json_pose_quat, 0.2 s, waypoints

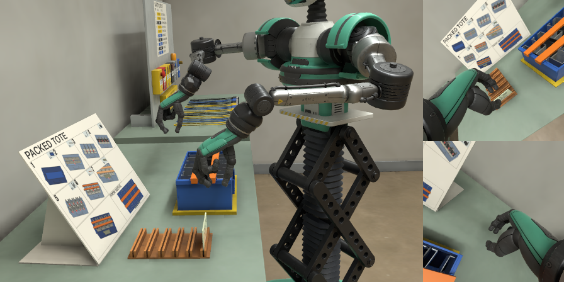R 480 -184 170, 0 0 -100, 83 -56 0, 24, tips 15 27 124, 23 66 125, 6 66 125, -10 40 66, -21 39 60. L 570 322 154, -1 -1 -100, -79 62 0, 24, tips 15 -28 124, 23 -66 125, 6 -66 125, -10 -40 66, -21 -39 59. Base. Camera 1016 1205 507, -43 -87 -25, -89 45 -4
{"right": {"position": [0.480, -0.184, 0.170], "rotation": [0.001, -0.882, -0.471, -0.001], "gripper": 0.024, "thumb": [0.015, 0.027, 0.124], "index": [0.023, 0.066, 0.125], "middle": [0.006, 0.066, 0.125], "ring": [-0.010, 0.040, 0.066], "little": [-0.021, 0.039, 0.060]}, "left": {"position": [0.570, 0.322, 0.154], "rotation": [0.008, 0.438, -0.899, 0.001], "gripper": 0.024, "thumb": [0.015, -0.028, 0.124], "index": [0.023, -0.066, 0.125], "middle": [0.006, -0.066, 0.125], "ring": [-0.010, -0.040, 0.066], "little": [-0.021, -0.039, 0.059]}, "base": [0.000, 0.000, 0.000]}

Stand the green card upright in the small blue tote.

{"right": {"position": [0.480, -0.235, 0.175], "rotation": [0.001, -0.886, -0.464, 0.000], "middle": [0.006, 0.065, 0.125]}, "left": {"position": [0.606, 0.329, 0.123], "rotation": [-0.002, 0.491, -0.871, 0.001], "thumb": [0.015, -0.027, 0.124], "ring": [-0.010, -0.041, 0.065]}}
